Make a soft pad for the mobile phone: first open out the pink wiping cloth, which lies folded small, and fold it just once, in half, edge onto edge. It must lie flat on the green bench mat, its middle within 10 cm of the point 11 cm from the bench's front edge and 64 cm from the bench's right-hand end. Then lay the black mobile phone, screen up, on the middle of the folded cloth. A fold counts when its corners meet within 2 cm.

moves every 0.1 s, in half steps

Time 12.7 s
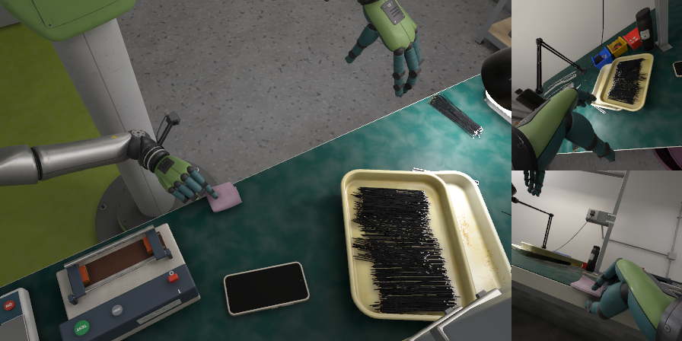C557 R479694358574554460529421446013t516521624i516556626m506544574r490541566l479539560e373650349 L560628388500600500429499571096t515512623i521394624m504394625r487393622l472396602e531616481

R497504508491500495500t500508498i502488496m500500497r500500497
R497504508491500495500i502487496m500500497r500500497l501500497
R497504508489500494500t500507499i502487496m500500497r500500497
R497506508489500496500m500500497r500500497l501501498
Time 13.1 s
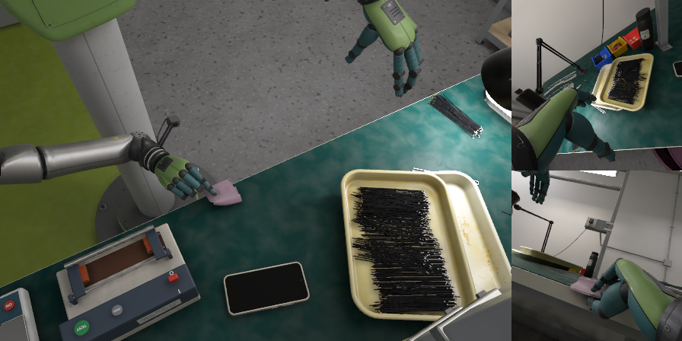C557 R478693359576548456525416452006t516527624i517552626m506544570r490541562l479539556e374651351 L560628388500600500429499571096t515512623i521394624m504394625r487393622l472396602e531616481

R496506506495500498500m500500497r500500497l500501498
R496506506t500504499i502489496m500500497r500501498
R496504506t500504499l500501498
R494504507i502489496r499501499e503498497
